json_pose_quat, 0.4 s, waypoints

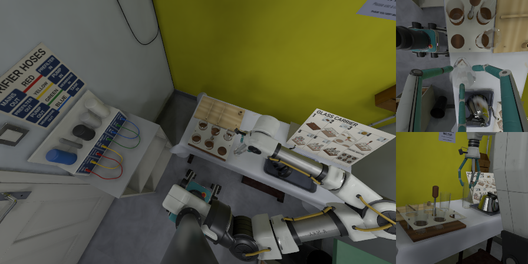R 431 -104 224, 0 0 -100, 89 -46 0, 55, tips 0 -33 199, 31 19 200, -28 17 199. Base. Camera 134 19 994, 32 18 -93, 48 -88 -1
{"arm": {"position": [0.431, -0.104, 0.224], "rotation": [0.002, 0.854, 0.521, 0.000], "gripper": 0.055, "thumb": [0.000, -0.033, 0.199], "index": [0.031, 0.019, 0.200], "middle": [-0.028, 0.017, 0.199]}, "base": [0.000, 0.000, 0.000]}

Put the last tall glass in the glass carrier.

{"arm": {"position": [0.406, -0.015, 0.216], "rotation": [-0.002, 0.831, 0.557, 0.001], "gripper": 0.040, "thumb": [0.000, -0.019, 0.196], "index": [0.012, 0.006, 0.195], "middle": [-0.012, 0.007, 0.195]}}
